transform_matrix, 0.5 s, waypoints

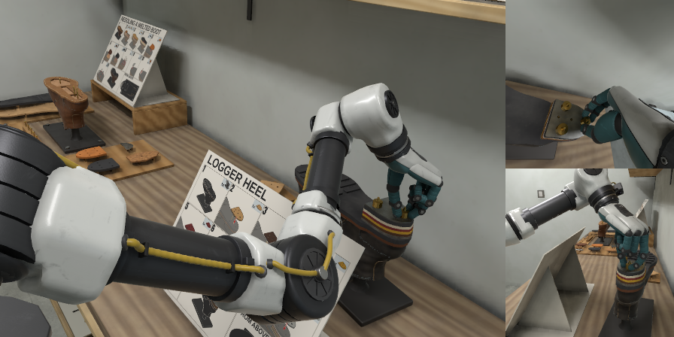R 462 -639 238, 0 0 -100, 25 -97 0, 9, tips 15 34 125, 24 59 126, 6 57 125, -10 40 61, -21 40 55. Base. Camera -267 -396 658, 90 4 -44, 7 -100 4
matrix: 0.968 0.250 -0.003 0.462 0.250 -0.968 0.001 -0.639 -0.003 -0.002 -1.000 0.238; gripper: 0.009; thumb: 0.015 0.034 0.125; index: 0.024 0.059 0.126; middle: 0.006 0.057 0.125; ring: -0.010 0.040 0.061; little: -0.021 0.040 0.055
base: 0.000 0.000 0.000

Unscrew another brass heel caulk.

matrix: 0.328 0.945 0.001 0.462 0.945 -0.328 0.002 -0.638 0.003 0.000 -1.000 0.238; gripper: 0.000; thumb: 0.016 0.046 0.121; index: 0.023 0.054 0.124; middle: 0.006 0.053 0.123; ring: -0.010 0.041 0.056; little: -0.021 0.041 0.052
